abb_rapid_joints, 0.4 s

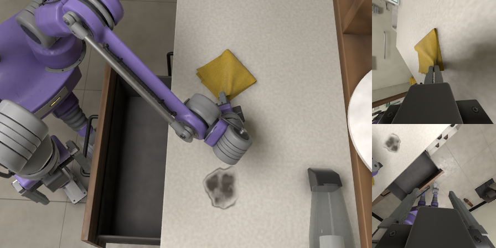R joints -18 10 61 -2 83 19, 426 -39 1196, 0 0 -100, 0 -100 0, 80. L joints 10 39 115 -41 114 51, 415 409 907, -59 53 -61, 66 -13 -74, 3. Torso joints 288. Camera 698 6 1899, -27 26 -93, 67 74 1
T_ROB_R: MoveAbsJ [-18.5,10.0,60.7,-2.5,82.6,18.6], vmax, fine, tool0;
T_ROB_R: g_MoveTo 80.0;
T_ROB_L: MoveAbsJ [10.2,38.9,115.0,-41.5,113.5,51.1], vmax, fine, tool0;
T_ROB_L: g_MoveTo 2.5;
Set_torso [287.7];

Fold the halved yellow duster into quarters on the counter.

T_ROB_L: MoveAbsJ [10.2,38.8,115.0,-41.6,113.9,51.2], vmax, fine, tool0;
T_ROB_L: g_MoveTo 12.6;
